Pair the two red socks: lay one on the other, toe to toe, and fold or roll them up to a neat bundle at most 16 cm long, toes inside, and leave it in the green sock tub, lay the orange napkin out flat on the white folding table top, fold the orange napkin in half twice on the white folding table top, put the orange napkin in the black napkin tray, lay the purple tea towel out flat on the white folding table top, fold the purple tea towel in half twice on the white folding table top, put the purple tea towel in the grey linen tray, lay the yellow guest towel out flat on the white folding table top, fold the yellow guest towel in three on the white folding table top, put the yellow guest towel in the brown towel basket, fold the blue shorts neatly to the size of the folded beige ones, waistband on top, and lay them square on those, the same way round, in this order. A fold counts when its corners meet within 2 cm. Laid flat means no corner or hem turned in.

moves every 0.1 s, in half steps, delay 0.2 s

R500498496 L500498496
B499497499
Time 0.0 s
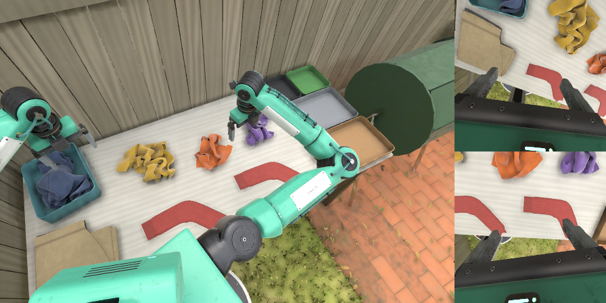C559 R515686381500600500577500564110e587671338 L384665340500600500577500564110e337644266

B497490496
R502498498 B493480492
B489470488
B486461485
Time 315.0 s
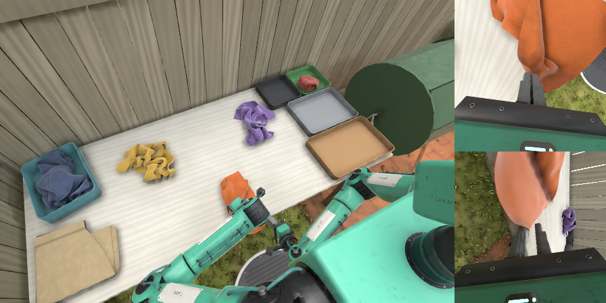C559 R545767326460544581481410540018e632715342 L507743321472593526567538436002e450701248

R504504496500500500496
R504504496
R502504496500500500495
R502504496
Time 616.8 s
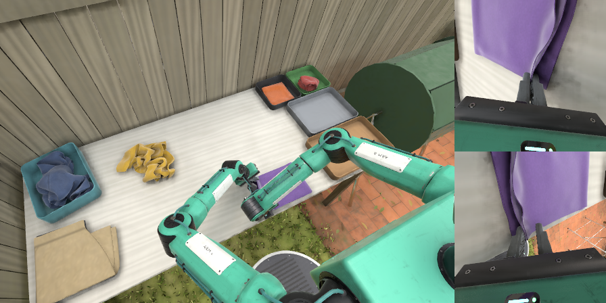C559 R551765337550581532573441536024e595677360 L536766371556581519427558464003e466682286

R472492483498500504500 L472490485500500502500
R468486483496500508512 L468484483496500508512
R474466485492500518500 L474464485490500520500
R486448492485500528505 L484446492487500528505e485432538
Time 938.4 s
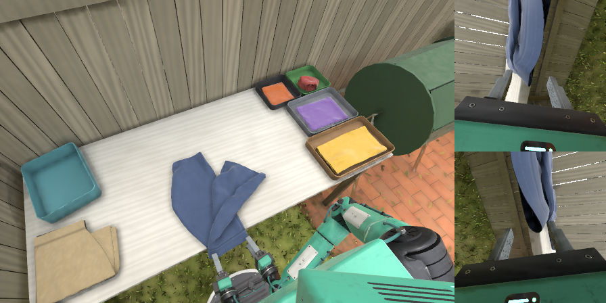C559 R523772301451524583489403522062e608713311 L489772285463524590511597479062e428715222

hold
R486500520504500502505 L487500524504500502505
R469500539508500504497 L475498545508500504497
R469498543510500506500 L475496547510500506500e493490526
R479494532512500506483 L483494532512500506485
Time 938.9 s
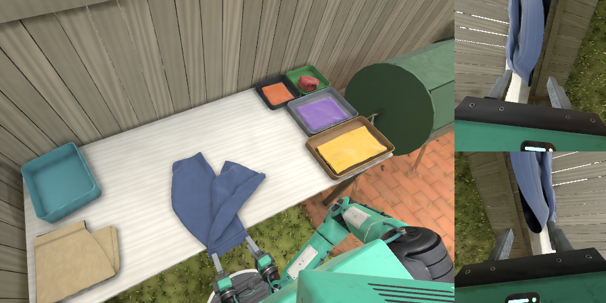C559 R522772302450523584490403521065e607713312 L488772286463523590511597480067e428715222

R492490518514500506500 L490490518514500506500
R500490506514500506487e486502500 L496490504514500506488
R502488500510500504500 L500490498510500506500
R500490498504500502490 L502492498504500502490
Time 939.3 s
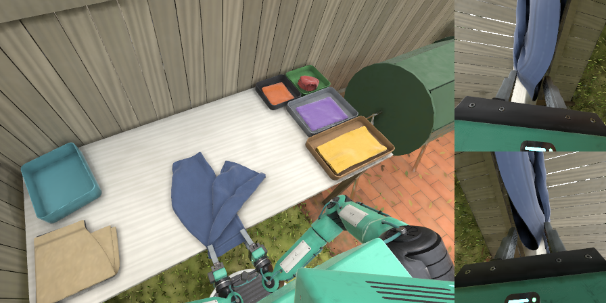C559 R517771310450514585494401512047e604713313 L484771294462513592506599488047e428714226

R500492498500500502490 L500494498500500500490
R502494498500500500490 L500496498500500500490
R502498498500500500490 L500498496500500500490
R502502498500500500493 L502502498500500500493
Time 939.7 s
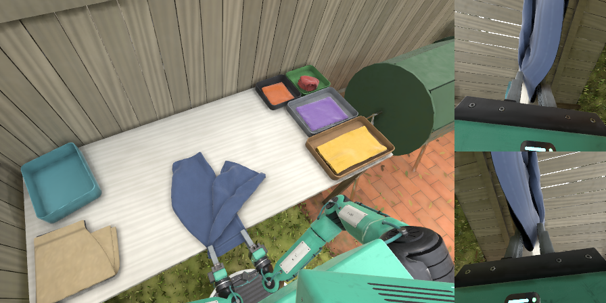C559 R517770310449509586496400508024e603713313 L483770294462509592504600492025e429714226

R502504498500500500493 L502504498500500500493
R502506498 L502506498
hold
hold
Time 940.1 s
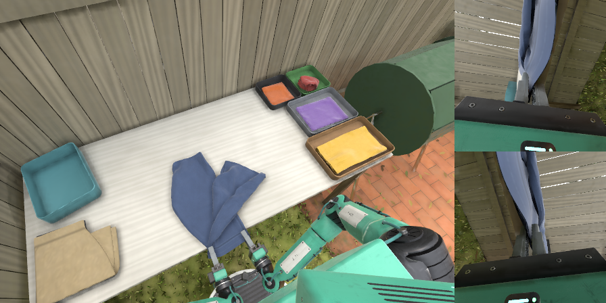C559 R517770310450509586496400508007e603713313 L484770294462509592504600492007e429714226

hold
R500500496
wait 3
R498484500490500496500 L500482500492500496500
R496466504482500490500 L500462502482500492500
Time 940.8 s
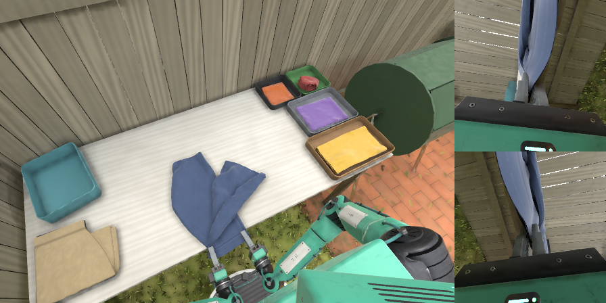C559 R517770310450508586496400508007e603714313 L484770294462508592504600493007e429715226

R496450510474500487500e523468541 L496446508474500487500e450468507
R494442514470500485500e523462547 L494440512470500485500e448464511
R492434516470500485500e523460545 L492436516470500485500e450462509
R492436514470500485500e519462538 L494438514470500485500e458464507
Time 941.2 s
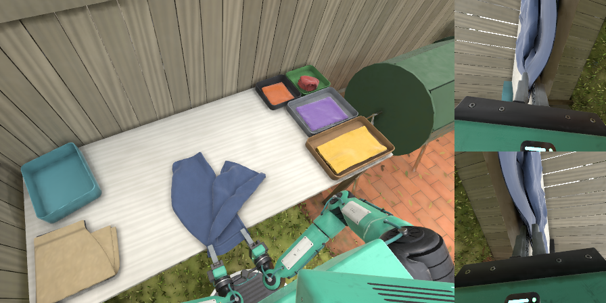C559 R516764311451521584491402519007e607710317 L483764295463521590510598481007e423711226

R494434512470500485500e515462538 L496436510470500485500e462464511
R496434510470500485500e511462536 L498434508470500485500e466466513
R496428510470500485500e505464536 L496430510470500485500e468466517
R494420508470500485500e499462536 L496424512472500485500e472464521
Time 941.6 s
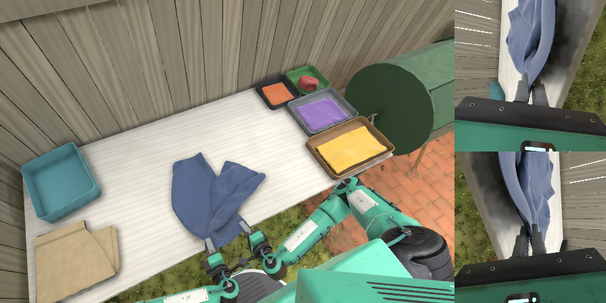C559 R515751314454545576480411541007e611701326 L482751298467545583520589460007e414703228

R496416510472500485500e495462538 L494418510472500485500e473464527
R498418510472500487500e491460536 L496418510470500485500e479464534
R498418508470500485500e487460536 L496418510470500485500e481464538
R498420508470502485500e481460534 L494418510472500485500e485462538
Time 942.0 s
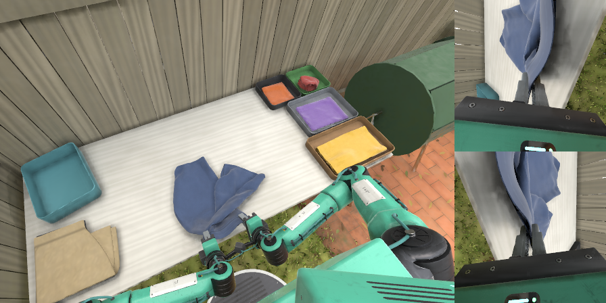C559 R514735317460566564471425559007e611693334 L481735300473565571529576442007e408696233

R498418506470502485500e475460535 L494414508470500485500e487460542
R498418504472500485500e473460533 L496414506472500487500
R500414502478500490500e471460529 L498414502478500490500
R502412498486500494500e469458529 L500414496484498494500e493450548
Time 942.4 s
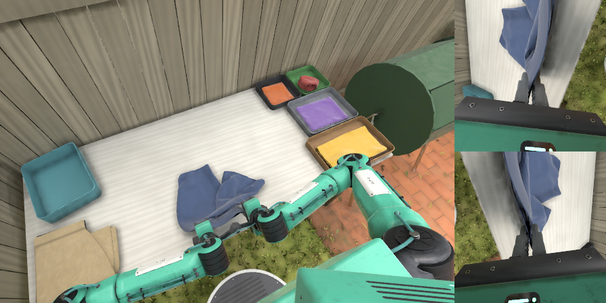C559 R513717319468582548464443574007e608685341 L479717303481582555536558427007e404688241

R502410494490500494500e463430543 L502412492488498496500e481418560
R500412494490500494500e463396555 L504412492490500496500e473388561
R498412496490500494500e471374553 L502412492490500496500e471374553
R498410496490500494500e479364546 L502410492488500494500e475364543
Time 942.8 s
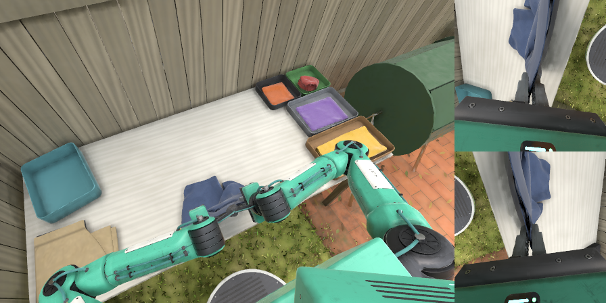C559 R513699319473589537461455580007e601674349 L479699303486589544540545420007e402676252

R502410494488500496500e491358534 L502412492488500494500e477360530
R504408492490500496500e500360522 L502410494490500496500e480356516
R506406490494502496500e498388510 L502408494e488370508
R506408486 L504408492498498498500
